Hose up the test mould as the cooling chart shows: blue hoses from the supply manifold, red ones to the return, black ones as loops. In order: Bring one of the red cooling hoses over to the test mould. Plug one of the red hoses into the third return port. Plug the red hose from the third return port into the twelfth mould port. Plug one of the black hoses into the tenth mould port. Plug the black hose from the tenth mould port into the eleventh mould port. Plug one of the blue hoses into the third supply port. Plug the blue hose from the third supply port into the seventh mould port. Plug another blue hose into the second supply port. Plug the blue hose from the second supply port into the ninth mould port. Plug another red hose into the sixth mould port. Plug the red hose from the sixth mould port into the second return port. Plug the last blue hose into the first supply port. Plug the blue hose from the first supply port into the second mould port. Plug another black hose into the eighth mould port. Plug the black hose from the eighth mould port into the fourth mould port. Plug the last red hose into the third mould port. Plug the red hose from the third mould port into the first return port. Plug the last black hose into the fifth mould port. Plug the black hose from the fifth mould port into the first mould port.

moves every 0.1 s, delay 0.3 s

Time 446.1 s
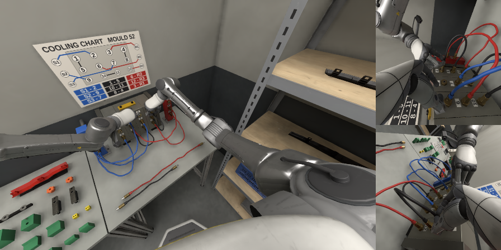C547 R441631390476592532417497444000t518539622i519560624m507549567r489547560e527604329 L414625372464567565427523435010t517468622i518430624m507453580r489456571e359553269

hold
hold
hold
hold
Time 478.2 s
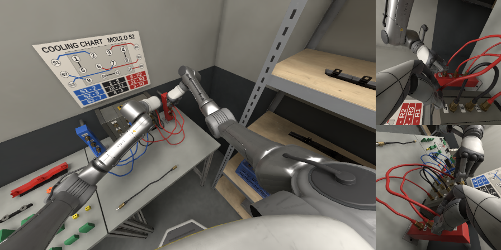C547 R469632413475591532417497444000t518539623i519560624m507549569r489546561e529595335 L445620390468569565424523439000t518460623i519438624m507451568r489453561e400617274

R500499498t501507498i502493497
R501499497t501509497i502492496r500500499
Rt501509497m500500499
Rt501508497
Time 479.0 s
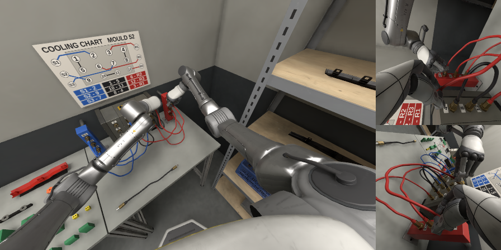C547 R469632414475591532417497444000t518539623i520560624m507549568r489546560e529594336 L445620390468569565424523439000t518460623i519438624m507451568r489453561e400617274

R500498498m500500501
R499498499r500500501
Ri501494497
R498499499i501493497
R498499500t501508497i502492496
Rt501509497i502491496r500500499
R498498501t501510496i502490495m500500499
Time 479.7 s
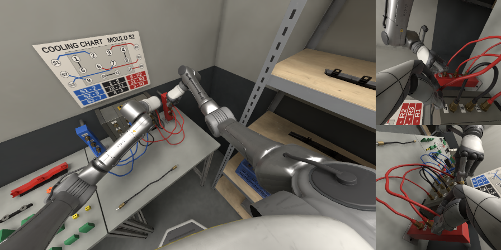C547 R468631414475591532417497444000t518539623i519561624m507548569r489546561e529593336 L445620391468569565424523439000t518460623i519438624m507451568r489453561e400617274

Rt501511496i501489495
R498498500t501512495i501488494
R498498500t501512495i502488494
R497498501t501512495
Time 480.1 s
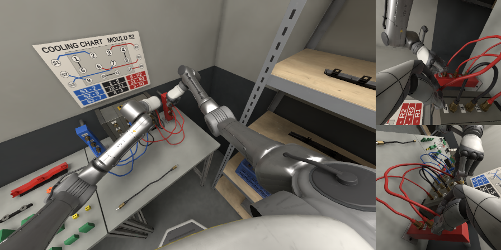C547 R468632415475591532417497444000t518539623i520560624m507548569r489546561e528592336 L445620391468569565424523439000t518460623i519438624m507451568r489453561e399617274

Rt501512495
R500499498
hold
hold
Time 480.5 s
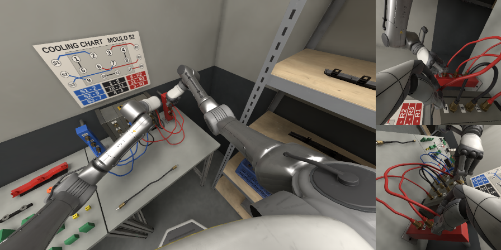C547 R468631415475592531417497444000t518539622i520560624m507548568r489546560e527591337 L445620391468569565424523439000t518460623i519438624m507451568r489453561e399617274

hold
hold
hold
hold
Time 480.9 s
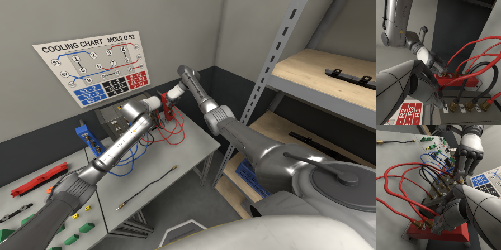C547 R468632415475591532417497444000t518539622i520560624m507548568r489546560e528592337 L445620391468569565424523439000t518460623i519438624m507451568r489453561e400617274

R498498498t502518493i503483490
Rt502522490i503479487
R497497498t502522490i504479487
R497497499t503523490
R496498499t503523490
R496498500t503523490
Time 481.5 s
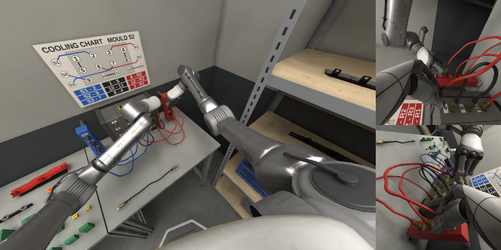C547 R468631415475592532417497444000t518539623i519560624m507548568r489546560e528592337 L445620391468569565424523439000t518460623i519438624m507451568r489453561e399617274

R496498501t503523490
R495498502t503523490
R495498502t503523490
R495498502t503522490
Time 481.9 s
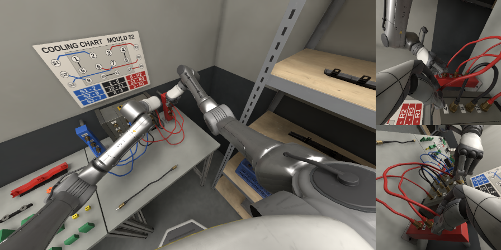C547 R467631415475592531417497444000t518539623i520560624m507548568r489546560e527591337 L444620391468569565424523439000t518460623i519438624m507451568r489453561e399617274

R495498502t503522490
R495498502t503522490
R495497502t503522490
Rt503522490
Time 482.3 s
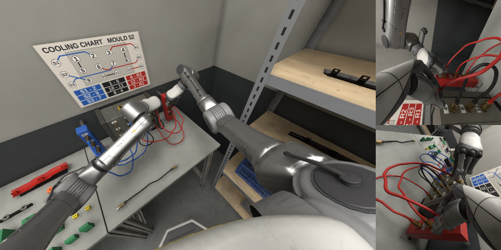C547 R467631416475592531417497444000t518539623i520560624m507548568r489546560e526589338 L444620391468569565424523439000t518460623i519438624m507451568r489453561e399617275

Rt503522490
Rt503522490
Rt503522490
Rt503522490
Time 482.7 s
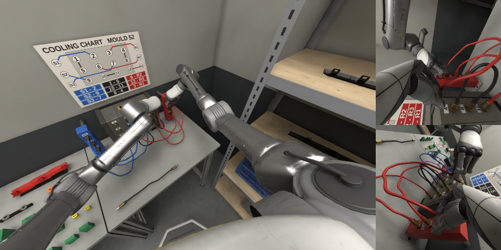C547 R466631417475592531417497444000t518539623i520560624m507548568r489546560e525587339 L444620391468569565424523439000t518460623i519438624m507451568r489453561e399617275

Rt503522490
Rt503522490
Rt503522490
R496498501t503522490
R497498499t503522490
R498498498t503522490
R499498497t503522490
R499498496t503522490
R500498495t503523490
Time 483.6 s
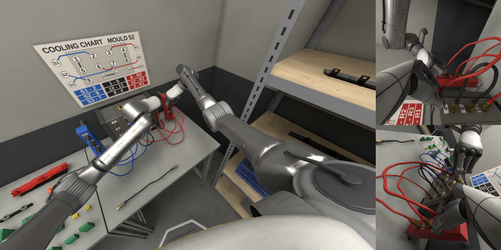C547 R466631416475592531417497444000t518539623i520560624m507548568r489546560e525588338 L444620391468569565424523439000t518460623i519438624m507451568r489453561e399617275

R501498494t503523490
R502498493t502523490
R502498493t502523489
Rt503523489i505478487
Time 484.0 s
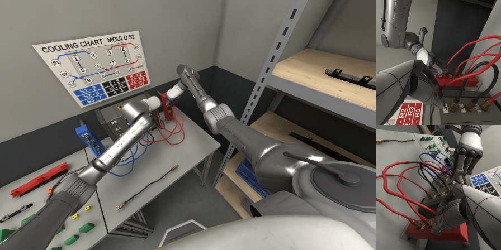C547 R467631415475591532417497444000t518539623i519560624m507548568r489546560e527590337 L445620390468569565424523439000t518460623i519438624m507451568r489453561e400617274

Rt503523488
Rt503524488i505478486
Rt503524488
Rt503524488
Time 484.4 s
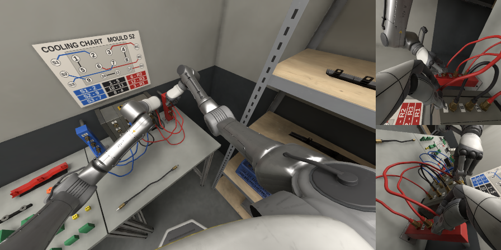C547 R467631414475591532417497444000t518539623i519560624m507548568r489546560e528592336 L445620390468569565424523439000t518460623i519438624m507451568r489453561e400617273

Rt503524488
Rt503524488
Rt503524488
R502498496t502521490i504481488m500500501r500500501
R501498497t501510495i502493494m500500502r500498505
R500498498t500497498i500505498m500497508r500497508
Rt499494499i499509499m499499507r500499506
Rt499493499i498510500m499500507r500499506
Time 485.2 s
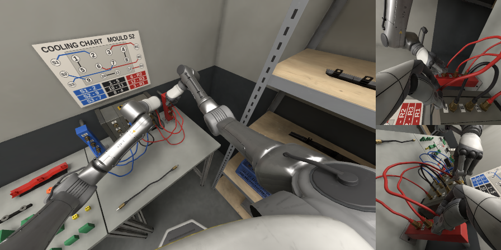C547 R467631414475591532417497444000t518539623i519559625m507548568r489546561e528592336 L445620390468569565424523439000t518460623i519438624m507451568r489453561e400617273

Rt499495500i499506501m500500503
Rt500498500i500501500m500500502
Rm500500502
Ri500499500m500500502
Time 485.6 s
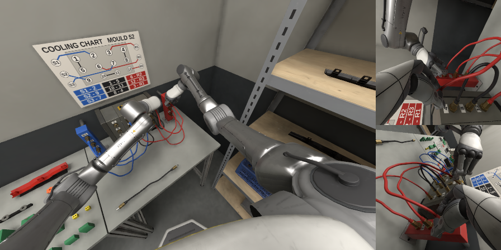C547 R467631415475591532417497444009t517533622i518569623m507547577r489543570e527591337 L445620390468569565424523439000t518460623i519438624m507451568r489453561e400617274

Rm500500502
hold
hold
R501499497
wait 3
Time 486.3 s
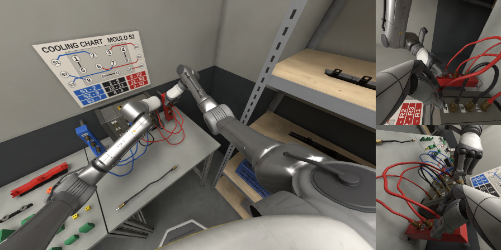C547 R467631415475591532417497444009t517532622i518569624m507547579r489543571e527591337 L445620390468569565424523439000t518460623i519438624m507451568r489453561e400617274

R501494496 L497499496498500500500
R502489496 L494500493497500500500
R502485495 L491500490495500499500
R502483495 L489501488493500499500
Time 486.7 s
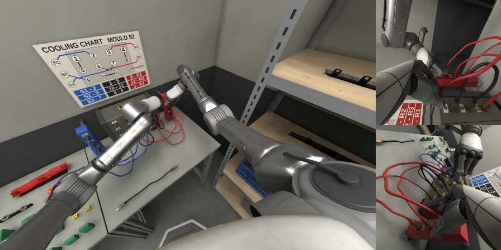C547 R467631415475592532417497444009t517532622i518569624m507547580r489543571e527591337 L445620390468569565424523439000t518460623i519438624m507451568r489453561e400617274

R501484494500500501500 L488501487492501499500i501507497m500500501r500501501
R499486493501500502500 L488501487492501499500t501491497i502508496
R496489491502500503500 L488501487492500499500t501490497i502509496m500500499r500500499
R493492490503500504500 L488501487492500499500t501489496i502510495
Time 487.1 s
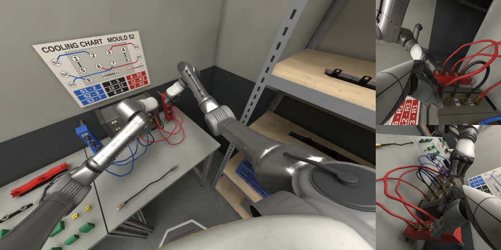C547 R468625414475591532417497444009t517532622i518569624m507547580r489543571e529592336 L441621386469574559424518437000t518460623i519438624m507451569r489453561e396615273

R491496488503501506500 L489503488492501499500t501488495i501511494
R489498487504501507500 L490505489492501499500t502487495i502512494
R487499487505501508500 L491508491492500498500t501487495
R486499488505501508500e502517490 L492510493492500498500t501489496i502511495
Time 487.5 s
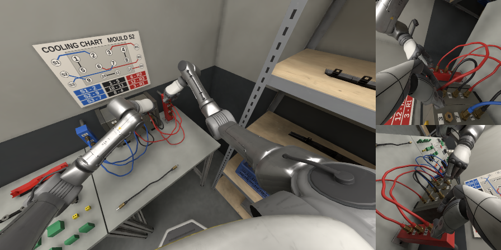C547 R466622411471589535417495444009t517532622i518569624m507547580r489543571e530596335 L436622381470581551424513436000t518459623i519438624m507451568r489454560e390612272

R486500487504501508500e506515491 L492512495492500498500t501490496i501510495
R488500487504501508500 L493513496493500498500t501491497i501509496
R489500488504500507500e504513491 L495512497494500498500t501494497i501506497
R490500489504500506500 L496511497494500499500m500500501r500500501
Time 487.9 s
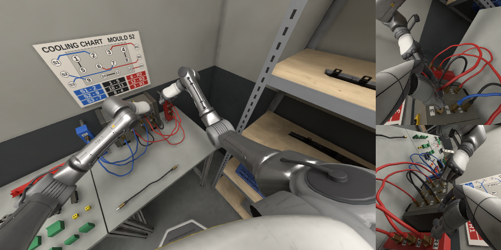C547 R460621406462583541417490445009t517532622i518569624m507547580r489543571e531605329 L432626378473587542424507436000t518459623i519438624m507451568r489454560e387610271

R493499492503500505500e506506497 L497507498496500499500t501493497
R495499494502500504500 L498506498497500499500
L499503498
hold
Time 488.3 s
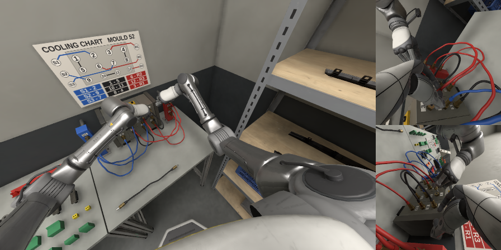C547 R455621402455577546418485445009t517532622i518569624m507547580r489543571e533612325 L430632376475591534424503435000t518460623i519438624m507452568r489454561e386609271

hold
hold
hold
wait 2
L501498498
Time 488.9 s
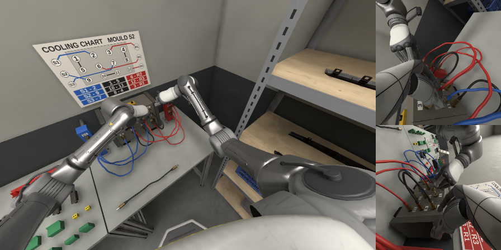C547 R454621402453575546418484445009t517532622i518569624m507547580r489543571e534613324 L430633376475591532424503435000t518460623i519438624m507452569r489454561e386609271

R501499499
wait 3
L499499501498499499500
L497499503497498498500
R500499499 L496499505496497497500
L497499504496497497500
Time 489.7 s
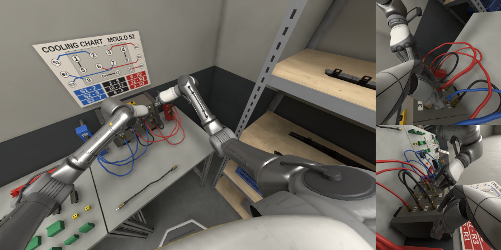C547 R454621402453575546418484445009t517532622i518569624m507547580r489543571e534613324 L430633376475591532424503435000t518460623i519438624m507452569r489454561e386609271

L499498502498498498500
hold
hold
hold
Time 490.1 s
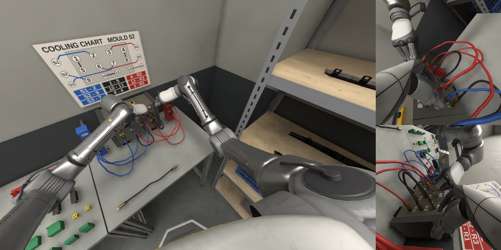C547 R454621402453575546418484445009t517532622i518569624m507547580r489543571e534613324 L428633378478594526427502432000t518460623i519438624m507452569r489454561e386607274

L499498499
hold
L499498500
hold
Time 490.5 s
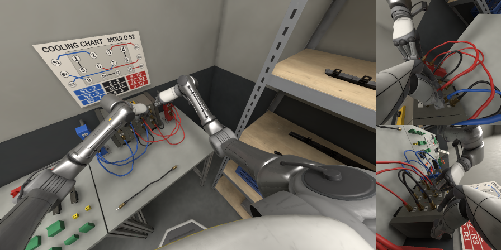C547 R454621402453575546418484445009t517532622i518569624m507547580r489543571e534613324 L428633378478594526427502432000t518460623i519438624m507452569r489454561e387607274

L499499500
hold
L499499500
hold
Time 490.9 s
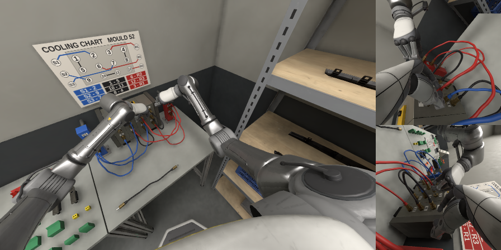C547 R454621402453575546418484445009t517532622i518569624m507547580r489543571e534613324 L428633378478594526427502432000t518460623i519438624m507452569r489454561e386607274

L499498500
L499498501
L499498501
L499499501
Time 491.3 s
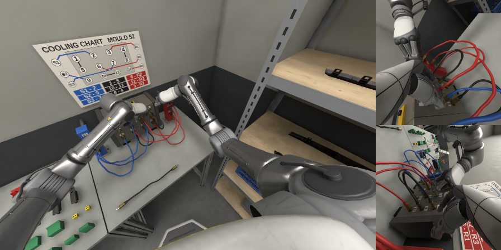C547 R454621402453575546418484445009t517532622i518569624m507547580r489543571e534613324 L427633378478594526427502432000t518460623i519438624m507452569r489454561e386607274

L499499501
L499499501
Lt501492497i501508497
L500499499t501490496i502509496
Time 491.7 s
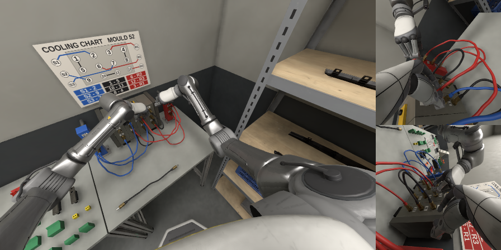C547 R454621402453575546418484445009t517532622i518569624m507547580r489543571e534613324 L427633379478594526427502432000t518460623i519438624m507452569r489454561e386606275

Lt501490496r500500499
Lt501490497m500500499
Lt501490497
hold
hold
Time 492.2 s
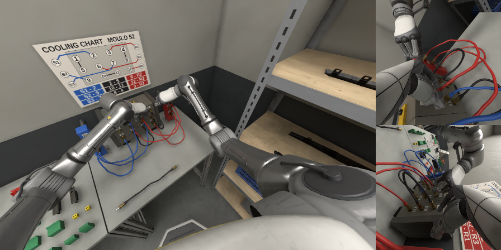C547 R454621402453575546418484445009t517532622i518569624m507547580r489543571e534613324 L427633379478594526427502432000t518460623i519438624m507451569r489454561e386606275

Lt501493497i501506497
Lt501492497i501508497
L499499500t501491496i501509496
Lt501490496i501510495
L498499501t501489496i501511495
L498499502t501488495i502512494
L498499502t501487495
L498499502t501487495
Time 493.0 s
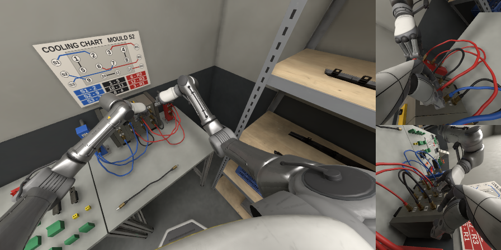C547 R454621402453575546418484445009t517532622i518569624m507547580r489543571e534613324 L426633380478594526427502432000t518459623i519438624m507452568r489454560e386606275

L498499501t501487495
L498499501
L497499502
hold
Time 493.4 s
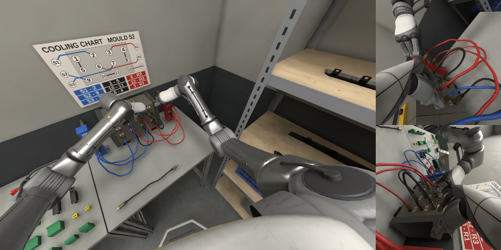C547 R454621402453575546418484445009t517532622i518569624m507547580r489543571e534613324 L426633380478594526427502432000t518459623i519439624m507452568r489454560e386606275

L497499503
hold
L500499499
hold
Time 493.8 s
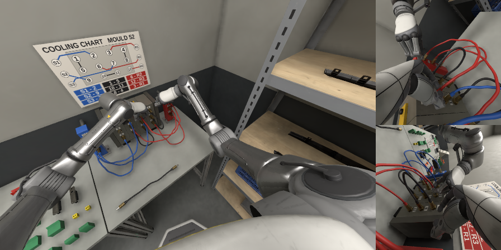C547 R454621402453575547418484445009t517532622i518569624m507547580r489543571e534613325 L426632381478594526427502432000t518459623i519438624m507452568r489454560e386605276

L500500499
hold
hold
hold
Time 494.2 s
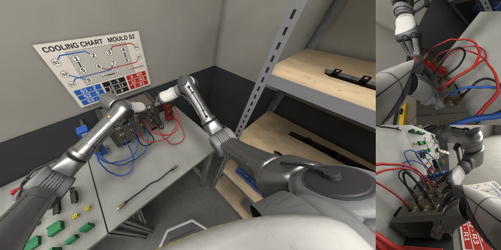C547 R454621402453575546418484445009t517532622i518569624m507547580r489543571e534613324 L426633380478594526427502432000t518459623i519439624m507452568r489454560e387605275

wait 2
Lt502485494i503514493
L499499500t502478490i504520488m500500501
L498499500t503477489i505521487
L498499501t503477489
L498499502t503477489i504522487m500500499
L497499503t503477489
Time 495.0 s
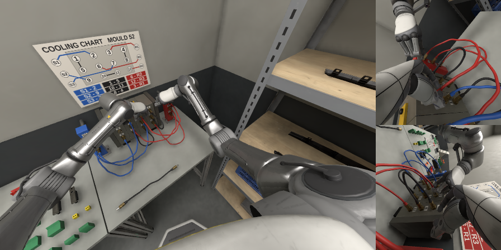C547 R454621402453575546418484445009t517532622i518569624m507547580r489543571e534613324 L426633380478594526427502432000t518459623i520439624m507452568r489454560e386606275

L496499504t503477489
Lt503477489
L496499505t503477489
L495499505t503477489
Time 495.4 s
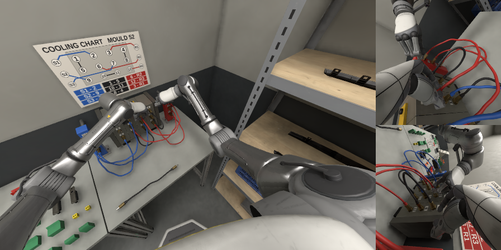C547 R454621402453575547418484445009t517532622i518569624m507547580r489543571e534613325 L425633381478594526427502432000t518459623i519439624m507452568r489454560e386605276

L495499505t503477489i504521487
Lt503477489
Lt503477489
Lt503477489
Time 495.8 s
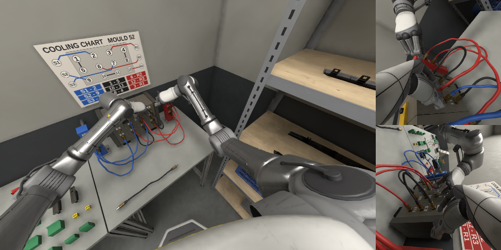C547 R454621402453575546418484445009t517532622i518569624m507547580r489543571e534613325 L425633382478594526427502432000t518460623i519439624m507452567r489454560e386605277

Lt503477489
Lt503477489
Lt503477489
Lt503477489
L497499502t503477489
L498499501t503477489
L499499500t503477489
L500499499t503477489
L501498498t503477489
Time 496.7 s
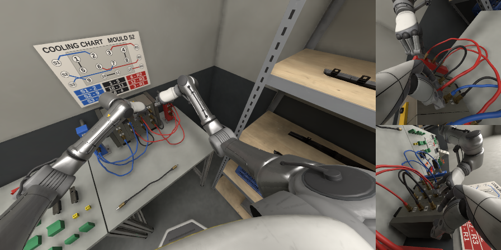C547 R454621402453575547418484445009t517532622i518569624m507547580r489543571e534613325 L425633382478594526427502432000t518460623i519439624m507452567r489454560e386605277

L501498497t503477489
L502499496t503477489
L503499496t502482492i503517491
Lt502481491i503518490
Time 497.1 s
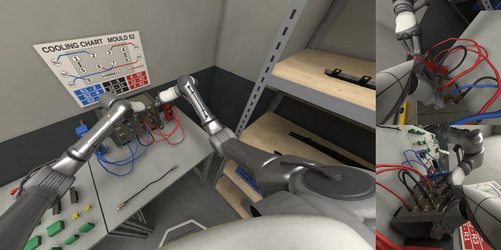C547 R454621402453575546418484445009t517532622i518569624m507547580r489543571e534613324 L425633381478594526427502431000t518459623i519439624m507452567r489454560e386605276

L503498496t503479490i504520488
Lt503477489i504521487
Lt503477489
Lt503476489
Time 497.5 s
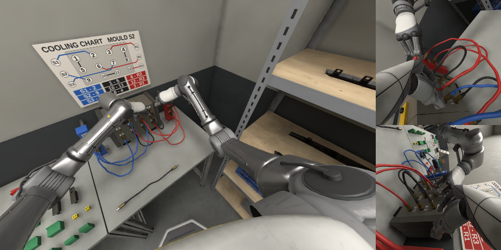C547 R454621401454575546418484445009t517532622i518569624m507547580r489543571e535613324 L425633381478594526427502431000t518459623i520439624m507452567r489454560e387605275

Lt503476488
Lt503476488i505522486
Lt503476488
Lt503477488
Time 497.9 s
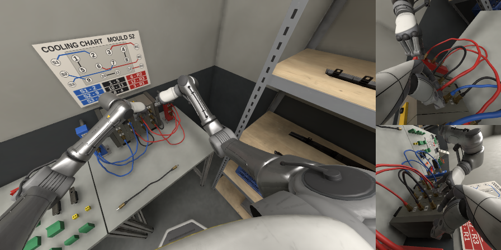C547 R454621401454575546418484445009t517532622i518569624m507547580r489543571e535613324 L426633380478594526427502432000t518459623i519439625m507452567r489454560e387605275

L502499498t502484492i503516491m500500503r500501502
Lt500497497i501503497m500501506r500503506
L502498498t499507499i499494499m500501511r500502507
Lt499508499i497492499m499501509r500501506
L501499499t499509500i498492500m499500506r500500506
Lt499504500i499497500
Lt500501500m500500501
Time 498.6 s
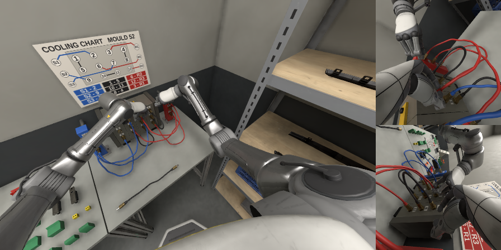C547 R454621402453575546418484445009t517532622i518569624m507547580r489543571e534613324 L426632381478594526427502432001t518462622i519436623m507453576r489456567e386605275

Lt500499500
hold
hold
R503498496 L502490497
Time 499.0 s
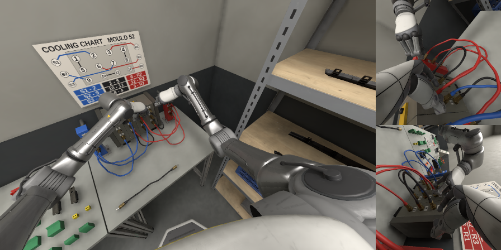C547 R454621402453575546418484445009t517532622i518569624m507547580r489543571e534613324 L425633381478594526427502432010t517468622i518431623m506453580r489456571e386605275

R504497493 L502482494
R507496491 L502476488500498500500
R508495489 L502477481501497500500
R508495488500501500500 L500482474501495501500
R507495487 L498490467501493501500
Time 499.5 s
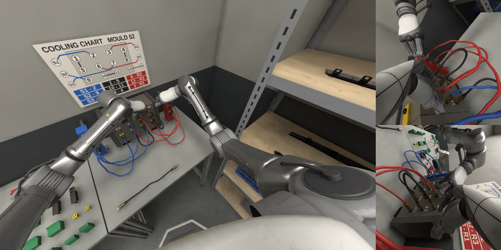C547 R455621401453575547418484445009t517532622i518569624m507547580r489543571e535614323 L426629380478594526427502432009t517467622i518431623m507453580r489456571e386604275

R507496487499501499500 L497496462502491501500
R508496488499502499500 L496499460502491501500
R508498488499503499500 L496499459502491502500
R507499488499503499500 L496498458502491502500
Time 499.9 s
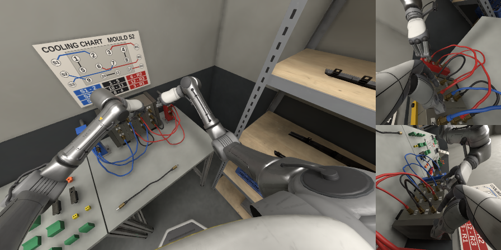C547 R458619396454575547418484446009t517532622i518569624m507547580r489543571e538617321 L426622371476593526432503427009t517467622i518431623m507453580r489456571e382606271

R506500487499503499500 L496498458502491502500
R506501486499504498500 L495499458502491501500
R506501485499504498500 L495500459501490501500
R506501485499504498500 L495500460501490502500
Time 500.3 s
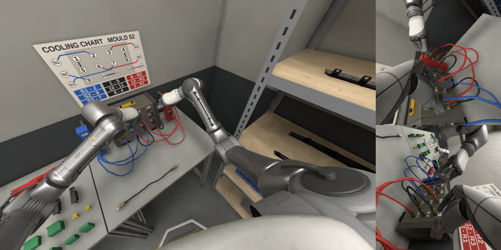C547 R461619392457577548416484449009t517532622i518569624m507547580r489543571e540621318 L424622354471592527442505419009t517467622i518431623m507453580r489456571e378613259

R506502486499505498500 L496503461501490502500
R506502487498505498500e506506493 L496508462501489501500
R505502487498505498500e510505495 L497514465500487500500
R506502487499505498500 L498519467499486500500
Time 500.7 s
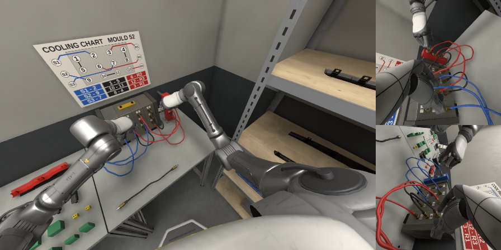C547 R463619387462578549412486454009t517532622i518569624m507547580r489543571e542625315 L422621338466591525453507412009t517467622i518431623m507453580r489456571e377618249

R506504486499505498500e507506494 L500524468499485500500
R505503487498505498500 L501526468499485499500
R504503487498505497500 L501526467499485499500
R504502487499505498500 L500526468498484499500
